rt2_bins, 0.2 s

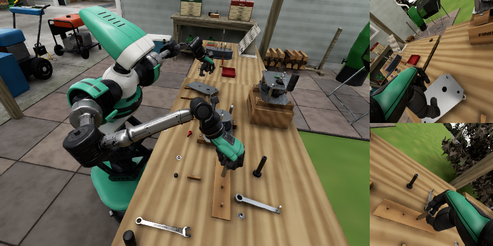R 675 -266 978, 0 0 -100, 100 0 0, 6, tips 15 37 123, 24 60 125, 6 56 124, -10 42 56, -22 42 51. L 432 382 969, 0 0 -100, -49 -87 0, 25, tips 17 -19 106, 16 -75 107, 6 -44 75, -10 -40 66, -22 -39 60. Base. Camera 662 -687 1447, -24 74 -62, 93 35 5

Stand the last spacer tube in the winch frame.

0 117 143 147 128 128 128 255 128 128 128 128 128 128 128 128 128 128 128 128 128 128 128 128 128 128 128 128 128 189 128 128 128 128 128 128 128 128 128 128 128 128 128 128 128 128 128 128
